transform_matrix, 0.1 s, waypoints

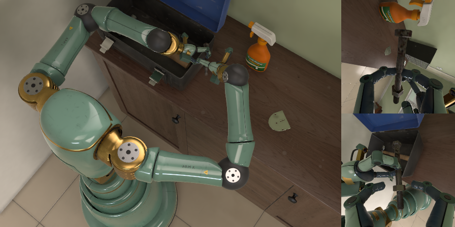R 413 -165 262, 24 68 -70, 38 -73 -57, 35, tips 0 -23 85, 0 23 85. L 434 -155 248, 44 -69 -58, 44 -39 81, 3, tips 0 8 83, 0 -5 85. Camera -65 -473 1337, 25 26 -93, 60 -80 -6
right matrix: 0.892 0.384 0.240 0.413 0.131 -0.725 0.676 -0.165 0.434 -0.571 -0.697 0.262; gripper: 0.035; thumb: 0.000 -0.023 0.085; index: 0.000 0.023 0.085
left matrix: 0.781 0.444 0.439 0.434 0.610 -0.391 -0.689 -0.155 -0.135 0.806 -0.577 0.248; gripper: 0.003; thumb: 0.000 0.008 0.083; index: 0.000 -0.005 0.085

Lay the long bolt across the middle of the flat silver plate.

right matrix: 0.911 0.385 0.148 0.412 0.199 -0.725 0.660 -0.166 0.361 -0.572 -0.737 0.261
left matrix: 0.831 0.325 0.451 0.435 0.556 -0.473 -0.683 -0.154 -0.009 0.819 -0.574 0.247; gripper: 0.000; thumb: 0.000 -0.005 0.073; index: 0.000 0.017 0.061
